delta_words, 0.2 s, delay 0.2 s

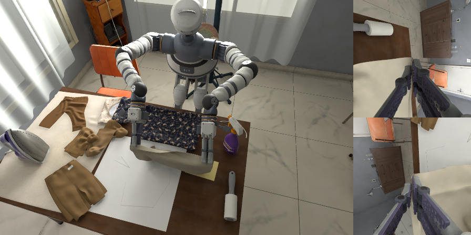R -206 831 525, -8 56 -83, 22 82 53, 2. L 95 827 439, -8 55 -83, -24 -82 -52, 2. Camera 1064, -3 78 62, 100 3 0

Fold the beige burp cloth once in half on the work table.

R left 5 down 21 near 18 tipnear 1 close 2 L left 5 down 20 near 17 tipnear 1 close 2
